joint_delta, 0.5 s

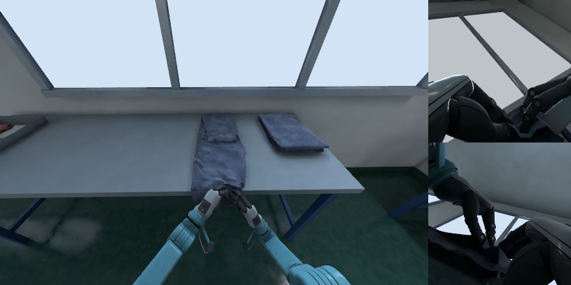R joints 25 0 -11 26 -23 94 14, 478 -81 -18, 78 62 5, -13 8 99, 31, tips 15 25 124, 21 69 125, 4 73 125. L joints 6 5 -32 89 -18 16 23, 479 -44 20, 68 -56 -47, -38 27 -88, 0, tips 15 -39 125, 21 -50 126, 7 -50 126. Torso joints 281. Base. Head 0 40. Camera 163 0 545, 77 0 -64, 0 -100 0

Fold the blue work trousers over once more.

R398525499768503363557498t500500501i500500500m500498500 L502524482594498429514501t504467484i498521490m499511494 T469 B500500500
